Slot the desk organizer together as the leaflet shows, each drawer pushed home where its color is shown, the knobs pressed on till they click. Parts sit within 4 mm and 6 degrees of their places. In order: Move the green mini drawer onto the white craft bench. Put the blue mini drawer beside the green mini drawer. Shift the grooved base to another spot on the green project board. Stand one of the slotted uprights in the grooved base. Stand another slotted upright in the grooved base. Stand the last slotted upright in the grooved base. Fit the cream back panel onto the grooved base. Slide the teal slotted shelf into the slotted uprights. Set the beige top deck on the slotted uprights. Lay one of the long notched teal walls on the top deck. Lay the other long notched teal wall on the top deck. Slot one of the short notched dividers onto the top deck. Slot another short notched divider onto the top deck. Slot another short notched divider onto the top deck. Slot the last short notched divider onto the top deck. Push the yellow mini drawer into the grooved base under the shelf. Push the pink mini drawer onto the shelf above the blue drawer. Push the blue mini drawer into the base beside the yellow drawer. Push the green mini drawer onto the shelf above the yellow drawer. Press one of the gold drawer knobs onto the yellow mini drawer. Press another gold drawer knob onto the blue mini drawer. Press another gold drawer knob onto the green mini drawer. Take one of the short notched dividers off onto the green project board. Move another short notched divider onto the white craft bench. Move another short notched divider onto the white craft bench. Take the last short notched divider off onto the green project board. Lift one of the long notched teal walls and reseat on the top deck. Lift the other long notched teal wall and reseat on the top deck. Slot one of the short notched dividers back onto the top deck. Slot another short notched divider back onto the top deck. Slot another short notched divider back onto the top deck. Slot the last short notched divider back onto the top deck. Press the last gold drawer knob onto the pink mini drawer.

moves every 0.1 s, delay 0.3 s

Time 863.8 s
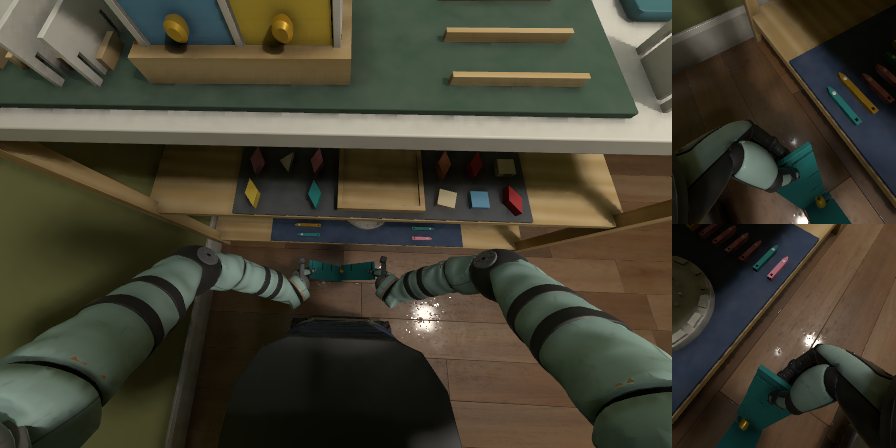C573 R525709266440572534576564498001t513532604i519545605m503546605e566599254 L472709267561572533578437494001t513468604i517455605m503454604e431600258

R501490499 L500490499
R500489499 L500489500
R500488500 L501487500
R500487500 L501487499
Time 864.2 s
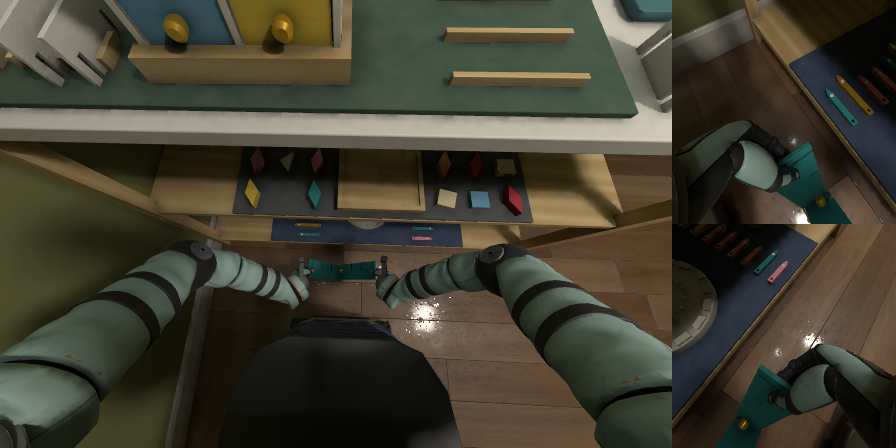C573 R525706266440572534576564498001t513532604i519545605m503546605e567597256 L472706268561572533577437494001t512468604i517455605m503454604e429598260

R500487499 L500487499
R500487500 L500486499
R500486501 L500485500
R500486500 L499486500
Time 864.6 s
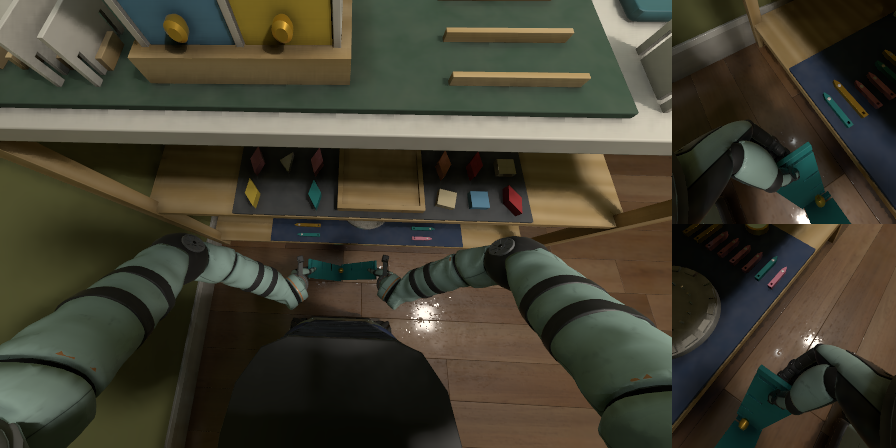C573 R525702266440572534577564499001t513532604i519545605m503546605e570594258 L472702267561572533577437494001t512468604i517455605m503454604e427596262

R500486499 L499487500
R499485500 L500486500
R500485500 L501485500
R501486500 L500486500
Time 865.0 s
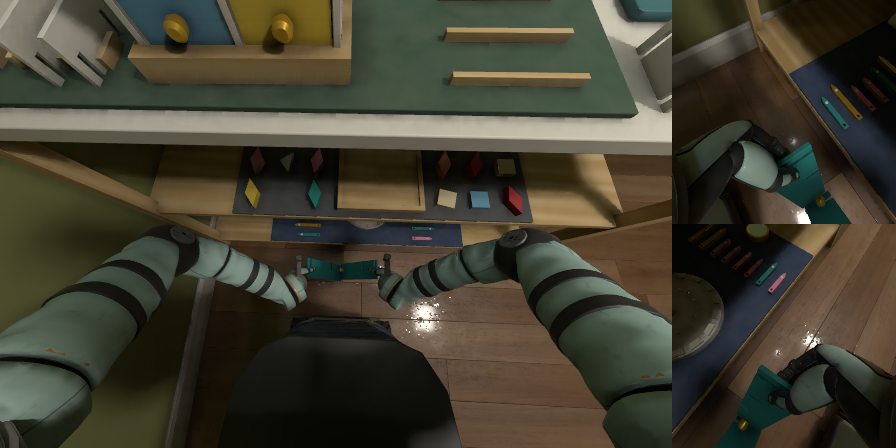C573 R525695266440572534577564498001t513532604i519545605m503546605e573591261 L471696267561572533577437494001t512468604i517455605m503454604e424593265

R500487500 L500488500
R500489500 L501489499
R499490500 L500490499
R499491500 L500491500
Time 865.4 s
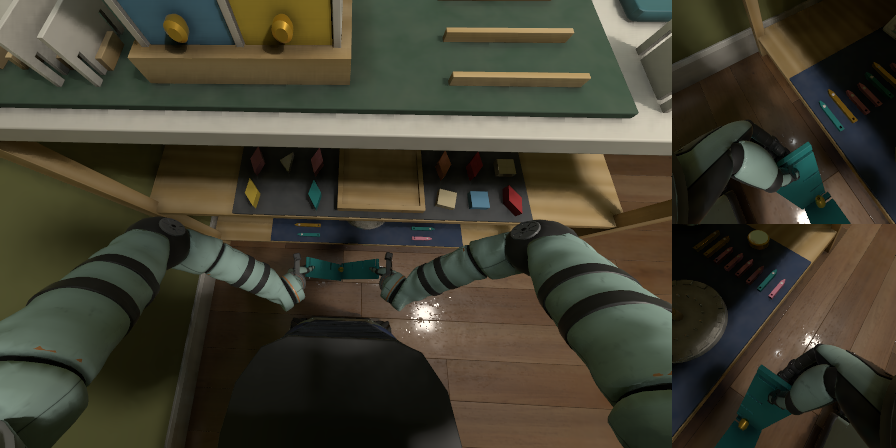C573 R525690266440572534577564499001t513532604i519545605m503546605e575588263 L471690268561572533577437494001t512468604i517455605m503454604e421590268

R500492500 L500491500
R500492500 L500492499
R500493499 L500494499
R500495499 L500495500
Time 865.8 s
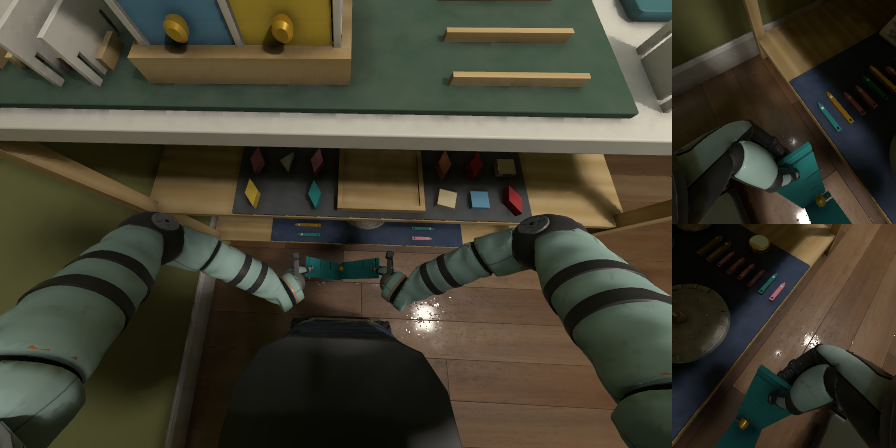C573 R525686266440572534576564499001t513532604i519545605m503546605e577585265 L472687268561572533577437494001t512468604i517455605m503454604e420588269

R500496499 L500495500
R500496499 L500495500
R500496500
L500497500
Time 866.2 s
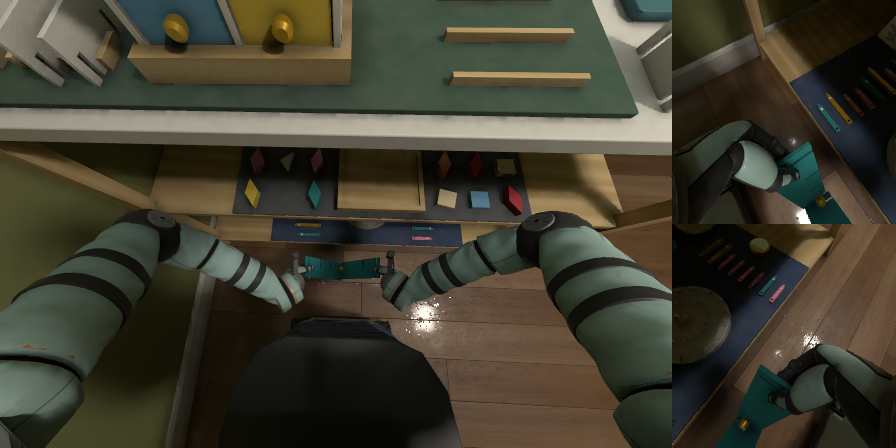C573 R525684266440572534576564499001t513532604i519545605m503546605e578584265 L472685267561572533577437494001t512468604i517455605m503454604e419586270

hold
hold
hold
hold
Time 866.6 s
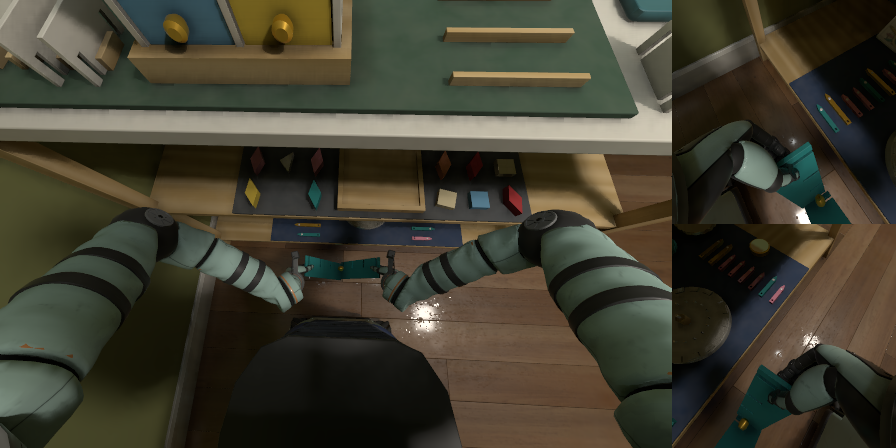C573 R525683266440572534576564498001t513532604i519545605m503546605e578583266 L472684268561572533577437494001t512468604i517455605m503454604e419586270

hold
R500498499
hold
L500498499
hold
R500497500
L500498500
L500497500
R500498499
hold
L500498499
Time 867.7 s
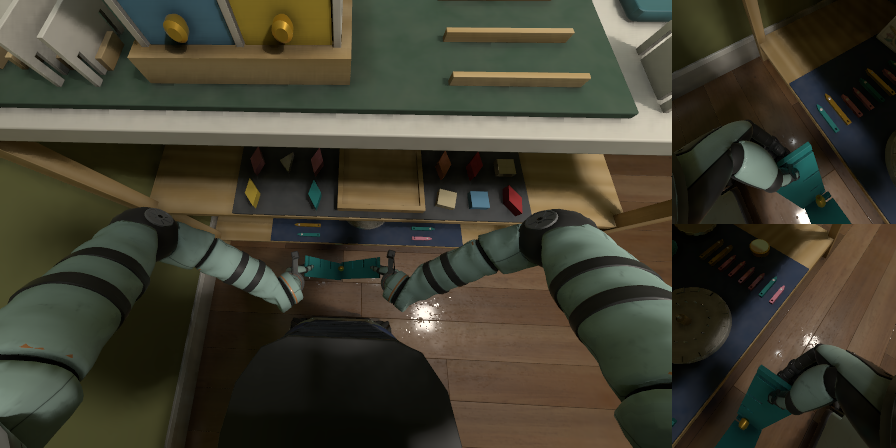C573 R525683266440572534576564498001t513532604i519545605m503546605e578583266 L472683268561572533577437494001t512468604i517455605m503454604e419586270

R500497500 L500497499e503497499
hold
R500497499
L499498499
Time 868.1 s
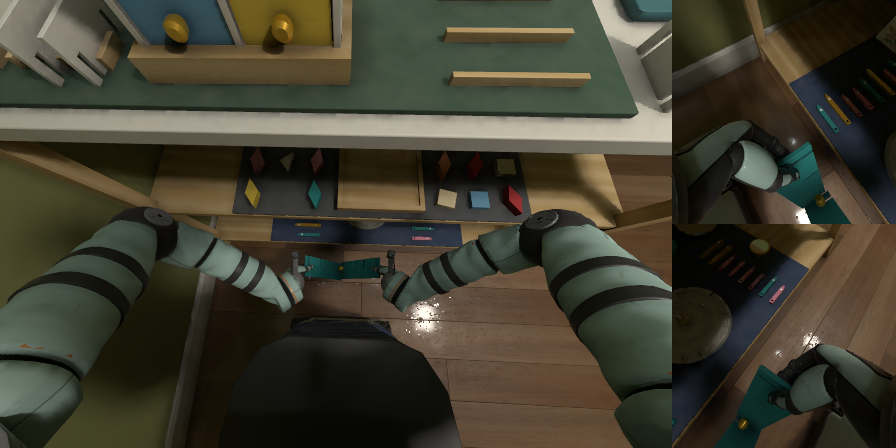C573 R525683266440572534576564499001t513532604i519545605m503546605e578583266 L472683268561572533577437494001t512468604i517455605m503454604e419585270

R500497500
L500497500
R500497499e498497498 L500496500e502497498
R500497499e497497498 Le502497497
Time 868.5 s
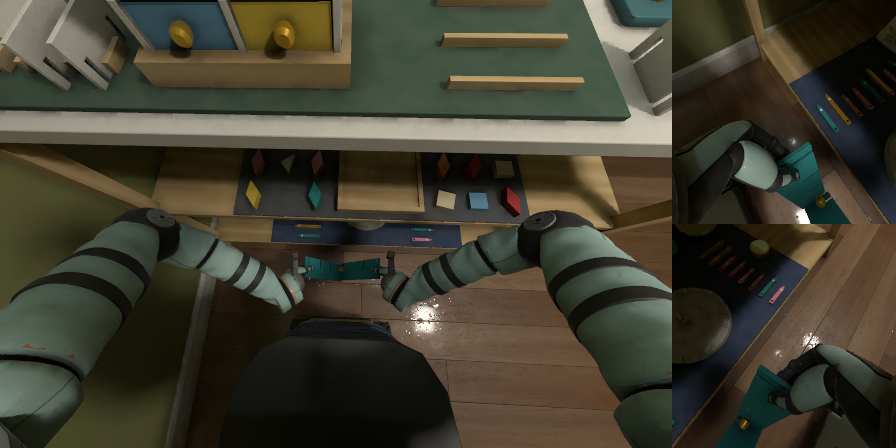C573 R525684266440572534576564498001t513532604i519545605m503546605e578584266 L471684268561572533577437494001t512468604i517455605m503454604e419586271

R500497499e497497499 L500497499
R500497499e499499499
Re499498499 L500497500
R500497500 L500496500
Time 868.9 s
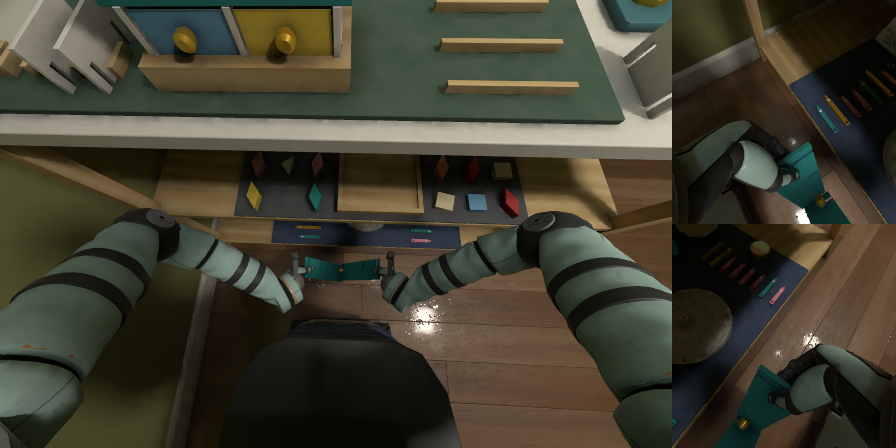C573 R525684267440572534576564499001t513532604i519545605m503546605e578584266 L471685269561572533577437493001t512468604i517455605m503454604e419586271

R500496499 L500496500
L500496500
R500497500
R500496500e497496498 L500497499e503497498
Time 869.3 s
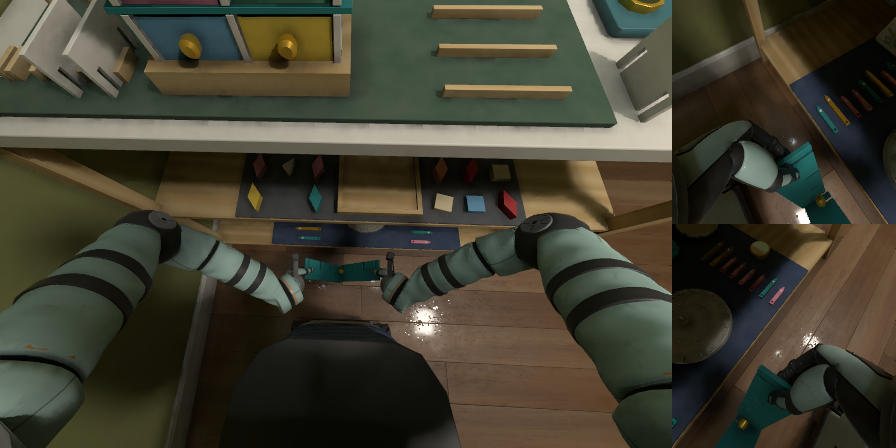C572 R525685268440572534576564498001t513532604i519545605m503546605e577584267 L472685270561572533577437494001t512468604i517455605m503454604e419586271

R500496500e497495497 L500496499e503496497
R500496499e497496498 L500496499e502496498
R500497499e498498499 L500497499e502498499
R500496500e499497499 L500496500e502498499
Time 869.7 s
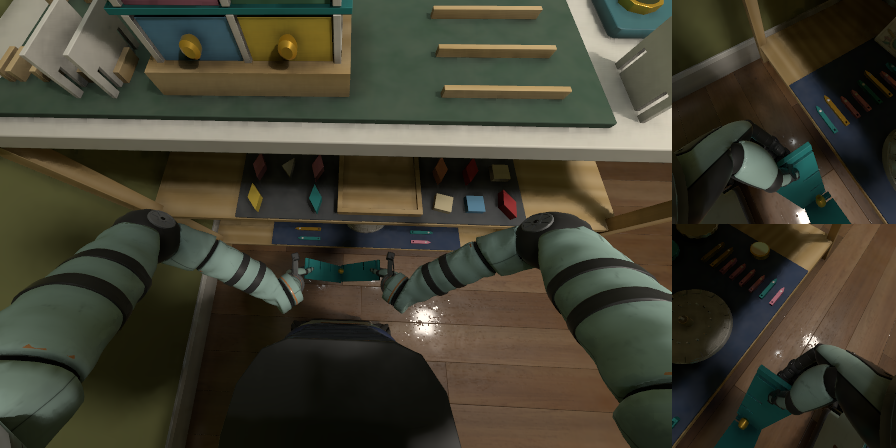C572 R525685268440572534576564498001t513532604i519545605m503546605e577584267 L472685270561572533577437494001t512468604i517455605m503454604e419586272

R500496500e499497499 L500496500e501497499
R500496500501500500500e498497500 L500496499e502498499
R500496500t502515494i498491496e498497500 L500496499e502498499
R500496499e499497499 L500496500e502497499
